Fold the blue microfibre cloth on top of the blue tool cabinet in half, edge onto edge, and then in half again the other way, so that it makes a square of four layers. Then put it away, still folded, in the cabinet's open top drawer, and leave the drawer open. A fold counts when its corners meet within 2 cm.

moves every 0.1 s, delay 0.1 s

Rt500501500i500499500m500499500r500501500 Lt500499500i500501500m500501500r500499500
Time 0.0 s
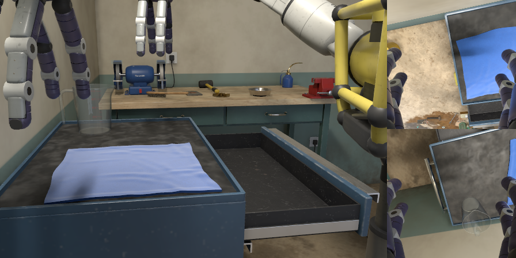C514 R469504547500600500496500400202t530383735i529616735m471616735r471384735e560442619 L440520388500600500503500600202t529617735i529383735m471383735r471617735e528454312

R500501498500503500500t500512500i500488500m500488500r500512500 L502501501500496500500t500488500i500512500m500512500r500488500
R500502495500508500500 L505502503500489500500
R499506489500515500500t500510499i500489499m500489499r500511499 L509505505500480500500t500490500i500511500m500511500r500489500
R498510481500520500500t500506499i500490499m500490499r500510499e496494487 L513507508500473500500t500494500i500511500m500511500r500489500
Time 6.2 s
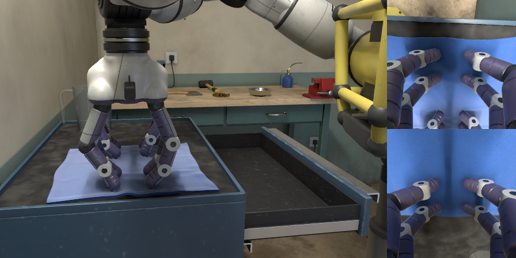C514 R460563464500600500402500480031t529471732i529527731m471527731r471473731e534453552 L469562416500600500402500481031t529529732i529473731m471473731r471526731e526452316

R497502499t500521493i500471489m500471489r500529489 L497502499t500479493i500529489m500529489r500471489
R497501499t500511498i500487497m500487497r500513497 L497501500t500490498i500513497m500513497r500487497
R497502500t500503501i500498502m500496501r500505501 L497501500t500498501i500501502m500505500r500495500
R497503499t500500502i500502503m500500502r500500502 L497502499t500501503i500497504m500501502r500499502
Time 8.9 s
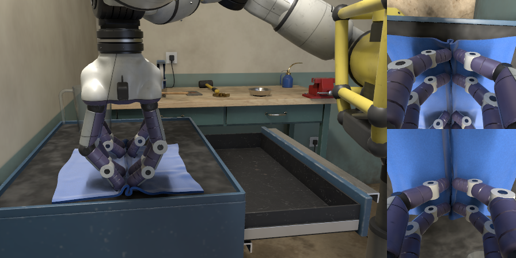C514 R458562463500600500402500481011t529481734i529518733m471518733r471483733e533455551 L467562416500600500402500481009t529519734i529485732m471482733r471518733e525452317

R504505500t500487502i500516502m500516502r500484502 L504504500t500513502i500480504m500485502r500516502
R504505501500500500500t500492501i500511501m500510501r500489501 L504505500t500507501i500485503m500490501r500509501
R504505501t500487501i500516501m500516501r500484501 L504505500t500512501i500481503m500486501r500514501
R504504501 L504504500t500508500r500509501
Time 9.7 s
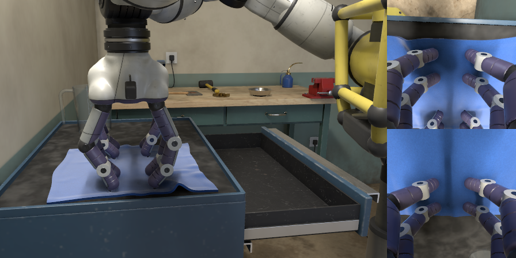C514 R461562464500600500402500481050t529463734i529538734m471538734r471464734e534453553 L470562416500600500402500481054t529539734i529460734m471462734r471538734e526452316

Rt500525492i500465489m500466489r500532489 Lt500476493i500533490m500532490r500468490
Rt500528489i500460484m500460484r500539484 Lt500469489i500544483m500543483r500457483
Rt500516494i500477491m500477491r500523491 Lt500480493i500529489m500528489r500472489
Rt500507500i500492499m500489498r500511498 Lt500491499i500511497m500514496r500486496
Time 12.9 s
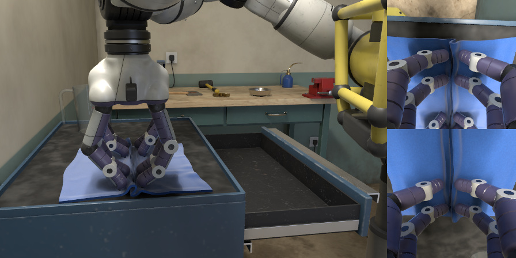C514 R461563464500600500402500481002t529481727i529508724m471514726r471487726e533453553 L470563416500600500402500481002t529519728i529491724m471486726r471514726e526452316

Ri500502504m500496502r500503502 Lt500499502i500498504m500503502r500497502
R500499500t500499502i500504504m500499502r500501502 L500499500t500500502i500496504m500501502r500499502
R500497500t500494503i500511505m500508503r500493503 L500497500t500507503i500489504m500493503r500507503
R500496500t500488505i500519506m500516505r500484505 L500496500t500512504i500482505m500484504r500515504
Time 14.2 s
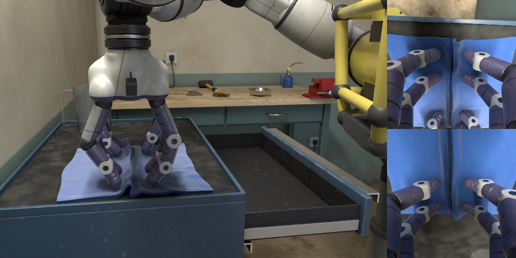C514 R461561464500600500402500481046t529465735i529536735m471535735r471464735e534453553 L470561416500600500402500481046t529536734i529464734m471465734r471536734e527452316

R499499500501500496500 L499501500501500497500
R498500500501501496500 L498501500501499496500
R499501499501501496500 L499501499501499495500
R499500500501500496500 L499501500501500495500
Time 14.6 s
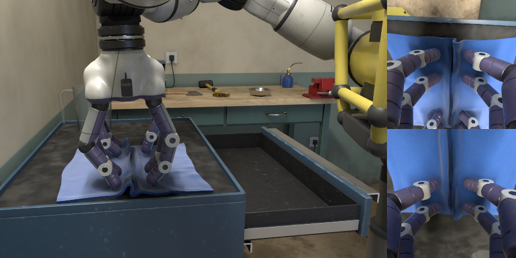C514 R461561464506600501402506481046t529465735i529536735m471535735r471464735e532456551 L470561416506600501402506480046t529536734i529464734m471465734r471536734e525453316

R498500500501500495500 L498501500501500496500
R498501499502500495500 L498501500501500496500
R497502499502500496500 L497501499501500496500
R495501499501500498500 L495502499
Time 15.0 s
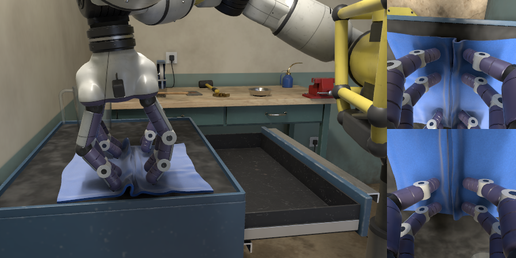C514 R460561464513599502403513481046t529465735i529536735m471535735r471464735e530461546 L470561416512599503403512481046t529536734i529464734m471465734r471535734e523456317

R492501498 L493502498500500499500
R491501498 L491502498500500499500
R490501498m500501500 L490502498r500502501
R489501498 L489502498t500502501
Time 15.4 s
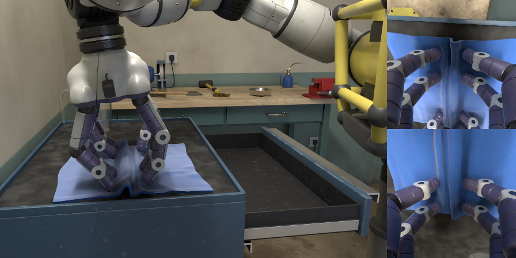C514 R457561463514599502403514481046t529464735i529535735m471535735r471464735e529464543 L466561415514599503403514481044t529534734i529464734m471465734r471534734e522457318

R489501497 L489502498r500503501
R489501497e496513491 L488502497
R489501498i500501500e496513493 L489502497t500502501
R490499499500500501500m500501500 L490500498500500501500t500503501r500503501
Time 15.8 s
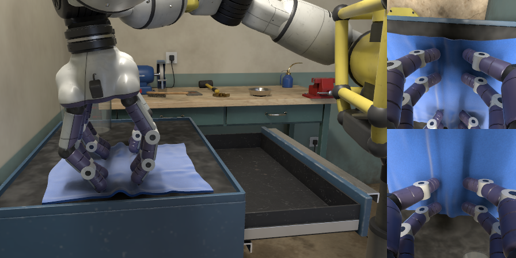C514 R452561462514599503403514481045t529464735i529535735m471535735r471464735e528469539 L462561414514599503403514481045t529535734i529464734m471465734r471535734e521458320

R492496498500500503500t500501500i500499500m500500499r500501500 L492498499499500503500t500501500r500501500
R496495498500500504500t500504499i500495499m500495499r500506499 L496496499499500504500t500495498i500507498m500507498r500492498
R499494500499500506500t500501500i500499500m500499500r500501500 L500494500499500505500t500489497i500514496m500514496r500485496
R505496501499500507500t500504499i500494498m500494499r500506498 L505495501499500506500t500486496i500520494m500520494r500479494e509489495
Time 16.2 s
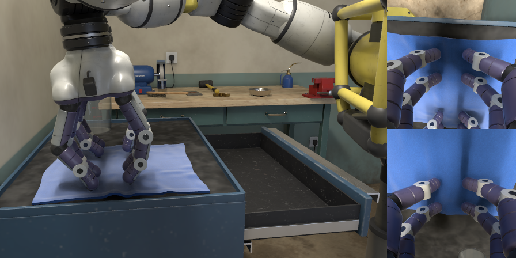C514 R450559462509600502402509481041t529467734i529533734m471533734r471468734e528467540 L460559414509600502402509481034t529530733i529471732m471471733r471529733e522456319

R510497502498500506500t500499500i500501500m500501500r500499500 L510498502499500507500t500503502i500495502m500495502r500505502e511488494
R511499502498500504500m500501501 L510499502499500505500i500489504
Rr500497501 L506500500t500509503m500487504
Ri500501501
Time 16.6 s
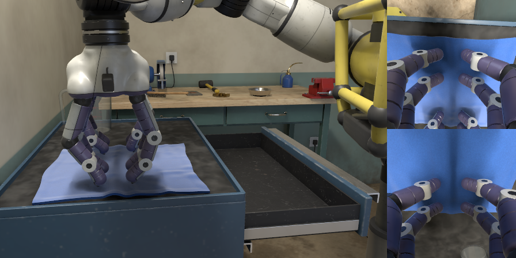C514 R453559462502600501402502481041t529466734i529533734m471534735r471467734e530460548 L463559415502600500402502481040t529533735i529468734m471467734r471532734e525453318

hold
hold
R506501502500501501500t500501500i500498500m500498500r500502500 L504501501500501501500t500498500i500501500m500502500r500499500
R510503503500501502500t500502500i500496499m500495499r500504499 L507503502500502502500t500497499i500504499m500504499r500496499
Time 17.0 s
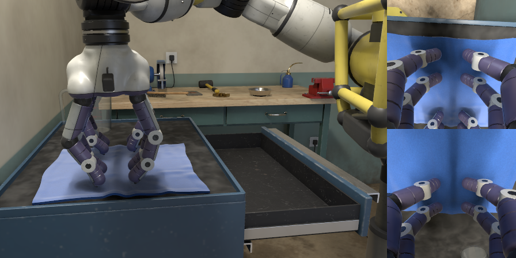C514 R454559462502600501402502482042t529466734i529533735m471534735r471467734e530460549 L463559415502600500402502481041t529533735i529467734m471467734r471533735e525453317

R510506503499501502500t500507498i500489496m500488496r500511497 L507506502499502502500t500499500i500501500m500500501r500499500
R506508501t500502500i500496499m500496499r500503499 L504508501m500500501
Rt500499501i500503501m500503501r500497501
R500503500 L500503500
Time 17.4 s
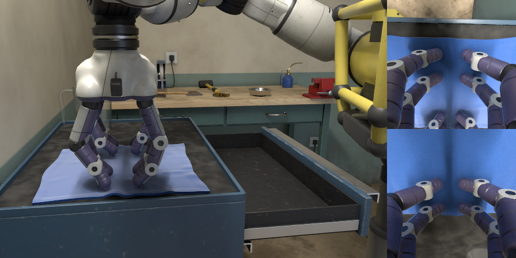C514 R456562463500600500402500483033t529470734i529528733m471527733r471472733e531459553 L465562415500600499402500483038t529532735i529468734m471468735r471532735e525453317

R500499500500500500500 Lm500500499
hold
R500501500
R500502500 L499502500
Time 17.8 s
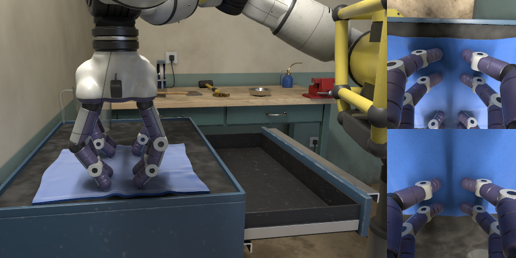C514 R456562463500600500402500483038t529468735i529532734m471531734r471468734e531459553 L465562415500600500402500483038t529532735i529468734m471468734r471532735e525453317

R500502500 L500502500
R500503500 L500502500t500499500
R500504500m500501500 L500502500m500500501
L500503500
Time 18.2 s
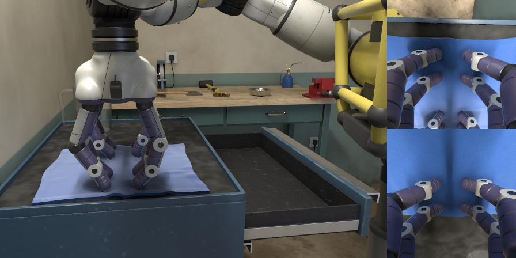C514 R456562463500600500402500483038t529469735i529532734m471531734r471469734e531459553 L465562415500600500402500483038t529531735i529468734m471468735r471532734e525453317

hold
Rr500499501
Ri500500501m500501501
Li500500501
hold
Ri500499500r500500501 Lt500498500i500502500m500502500r500498500
Rt500505499i500493498m500494498r500507498 Lt500495498i500506498m500507498r500493498
Rt500510497i500486496m500487496r500514496 Lt500490497i500513496m500514496r500486496
Rt500512496i500483494m500483494r500517494 Lt500489497i500515495m500516495r500485495
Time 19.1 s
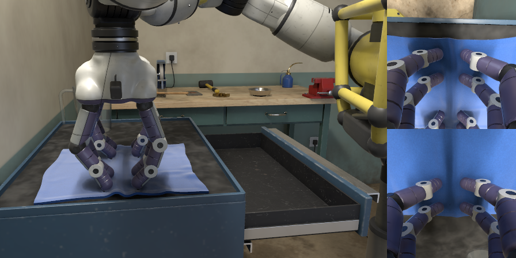C514 R456562463500600500402500483026t529473733i529525733m471526733r471475733e531459553 L465562415500600500402500483026t529526733i529474733m471475733r471525733e525453317

Rt500507498i500490497m500490497r500509497 Lt500494499i500509498m500509498r500492498
R500502500t500501501i500498501m500498501r500501501 L500501500i500502500m500502500r500499500
Rt500498502i500504503m500503503r500496503 L500502500t500501501i500497502m500497502r500503502
R500502500m500504503r500496503 Lt500502501i500496502m500496502r500504502
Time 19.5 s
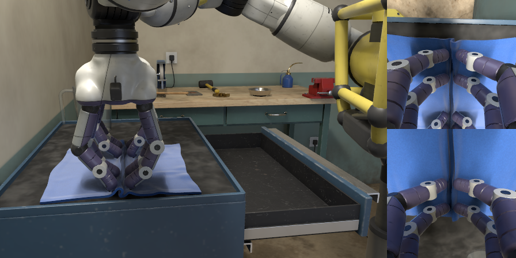C514 R456563463500600500402500483013t529480732i529518732m471518732r471482732e530460553 L465563415500600500402500483013t529520732i529482731m471482731r471518731e525454317

R500503500t500498502i500503502 L500502500i500496502m500496502r500504502
Ri500503502m500503502r500497502 Lt500503502i500496502m500496502r500504502
Rt500498501 L500503500
Rt500496501i500504501m500504501r500496501 Lt500503502i500496502m500496502r500504502
Rt500495501i500506501m500506501r500494501 Lt500504502i500495502m500494502r500505502
Rt500494501i500507501m500507501r500493501 Lt500505501i500494502m500493502r500506502
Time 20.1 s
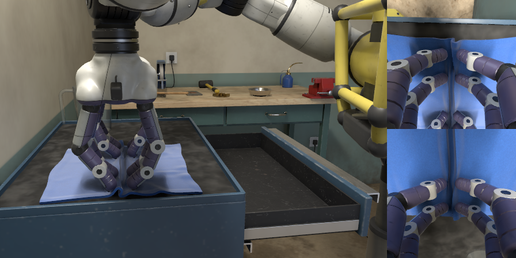C514 R456563463500600500402500483018t529478733i529521733m471521733r471479733e531459553 L465562415500600500402500483018t529522734i529478733m471479733r471522733e525453317

Rt500495502i500506502m500507502r500493502 Lt500505501i500494502r500506502
R500503500t500495502i500506502m500506502r500494502 L500503499t500505501i500494502m500494502r500506502
Rt500499501i500502501m500501501r500498501 Lt500502501i500497501m500497501r500503501
Rt500504499i500493498m500493498r500507498 Lt500496499i500505499m500505499r500495499
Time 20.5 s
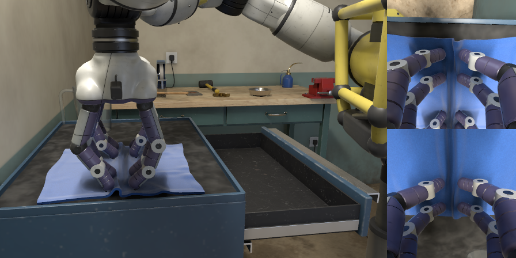C514 R456562463500600500402500483026t529474734i529526734m471526734r471474734e531459553 L465562415500600500402500483026t529527734i529475734m471475734r471526734e525453317

Rt500511496i500483494m500483494r500516494 Lt500490497i500513496m500513496r500487496
Rt500515495i500478492m500478492r500521492 Lt500486495i500520493m500520493r500480493
Rt500513495i500481493m500482493r500518493 Lt500487495i500518493m500518493r500482493
Rt500511496i500485494m500483494r500517494 Lt500489496i500516494m500515494r500485494
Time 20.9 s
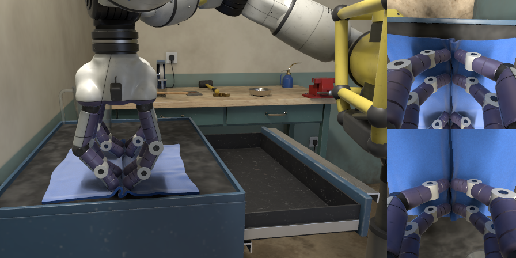C514 R456563463500600500402500483000t529485731i529510729m471513730r471487730e530460553 L465563415500600500402500483000t529514730i529491729m471489730r471511730e525454317

R500502500t500508498i500490497m500487496r500513496 L500501500t500494499i500508498m500509497r500491497
Rt500505499i500494498m500490497r500510497 L499502500t500498500i500502500m500504499r500496499
Rt500501501i500499501m500494499r500506499 L499503500t500500501i500499501m500501501r500499501
R499503500t500499501i500501501m500497499r500503500 L500503500t500501502i500498502m500499502r500501502
Rt500498502i500503502m500499500r500501501 Lt500502502i500496502m500497502r500503502
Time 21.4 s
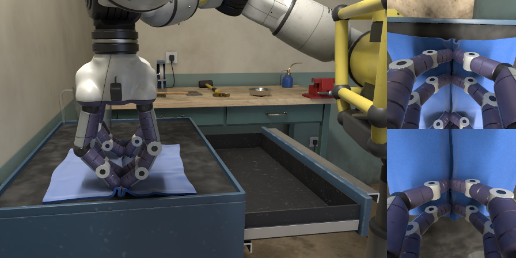C514 R457563463500600500402500483000t529488731i529509730m471513732r471487731e530460553 L465563415500600500402500483000t529514731i529490730m471489730r471511730e525454317

Rt500497502i500504503m500500501r500500501 Li500496502m500497502r500504502
R500504500t500497502i500505503m500501501r500499501 Lt500502501i500497502m500497502r500503502
Rm500501501r500499501 Lt500503501i500497502m500497502r500503502
Rr500498501 Li500497502m500497502r500503502
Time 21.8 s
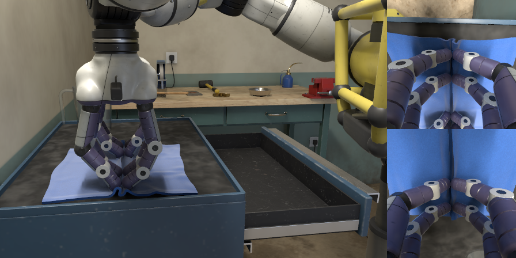C514 R456563463500600499401500483000t529486733i529512732m471514732r471486732e530460553 L465562415500600500402500483002t529515733i529487732m471487732r471513732e525454317

Rt500497501i500503501m500502501 Lm500497502
Lt500502501i500497501
R500503500t500495502i500505502m500504502r500496502 L500503499t500503502i500495502m500495502r500505502
R500500500t500489502i500512502m500511502r500489502 L500500499t500510502i500488502m500488502r500512502
R500498500501500500500t500482502i500519502m500518502r500482502 L499498499501500500500t500517501i500481502m500480502r500519502
R500496500t500483501i500519501m500519501r500481501 L499496500t500517500i500482501m500481501r500519501
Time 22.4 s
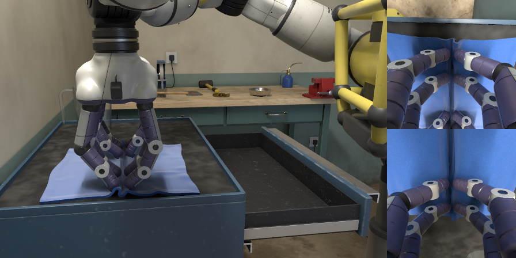C514 R456562463500600500402500483016t529479734i529520734m471520734r471480734e531459553 L465562415500600500402500483017t529522734i529480734m471480734r471520734e525454316

Rt500492500i500509500m500510500r500490500 L500496500t500507500i500491500m500491500r500508500
R500498500t500493500i500508500m500509500r500491500 Lt500506500i500492500m500493500r500507500
Rt500496500i500504500m500504500r500496500 Li500496500
Rt500497500 Lt500503500
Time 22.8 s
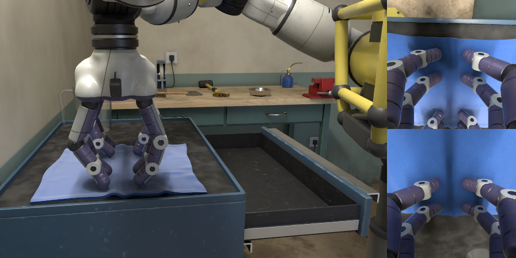C514 R456561463500600500402500483046t529464735i529535734m471536735r471464734e531459553 L465561415500600501402500483045t529536734i529465735m471465735r471535734e525453316

hold
hold
L500500500499500501500
R500500500500500502500 L501500500499500503500
R501500501499500504500 L501500501499500504500
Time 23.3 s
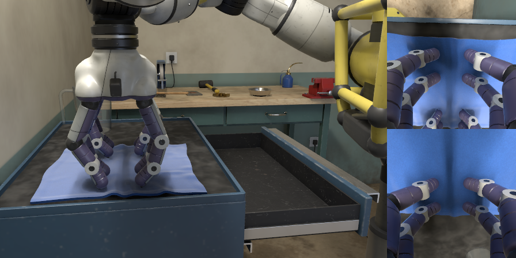C514 R456561463500600500401500483049t529462734i529537734m471537735r471463734e531459553 L465561415499600500402499483049t529537734i529463735m471463735r471537735e526453316

R502499500499500505500 L501500500499500505500
R502500500499500505500 L501500500499500505500
R501501500499500505500 L501501500500500505500
R501500500499500505500 L502501500500500504500
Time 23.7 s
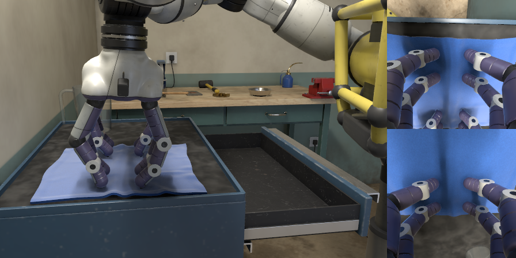C514 R457561463492600500402492483049t529463734i529537734m471537735r471463734e533455557 L465561415492600499402492483049t529537734i529463735m471463735r471537735e528451315

R501500501499500504500 L502501500499500504500
R502501500499499504500e505491507 L501501500499500505500
R502501500498499504500 L501501501499500505500i500499500
R502501500499500505500 L502502500499500505500m500499500
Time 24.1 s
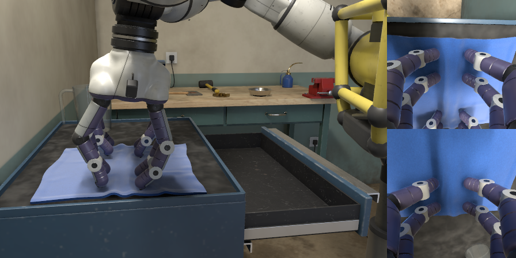C514 R457561463486599498403485483049t529463734i529537734m471537735r471463734e535451559 L465561415485599498403485483048t529537734i529463734m471463735r471537735e529450315

R501503501499500505500 L502503500499500504500
R502503501499500504500 L503503500499500504500
R504504501499500503500t500499501 L504504501500500503500i500498501e501502497
R506504502500500502500r500499501 L506504501500500502500e499507495
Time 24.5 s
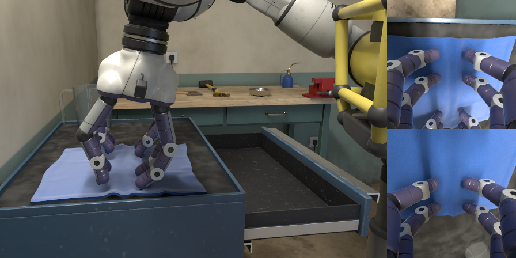C514 R458561463479598496404479483048t529464734i529537734m471537735r471464734e537448562 L466561415479598497404479483047t529537734i529465734m471465734r471537735e530449314

R508504502 L508504500500500501500i500496501m500496501e498510494
R510504502t500496501r500496501 L510503501i500495502e498509495
R511504502t500494502 L511503502i500494502m500495502
R512504502r500495502e505493503 L512503502i500493502
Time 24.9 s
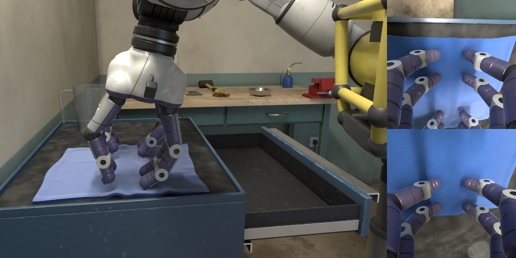C514 R461561464478597496404478483045t529466734i529537734m471537735r471465734e538445564 L469561416478597497404477483046t529537734i529466734m471465734r471537735e530451312

R512504503t500493502r500495502 L512504502i500492502m500494502
R513504503t500492502r500494502 L513504502
R512504502 L512503502500500499500i500492503
R509503501501500498500t500493502 L509502501500500497500i500492503m500494502
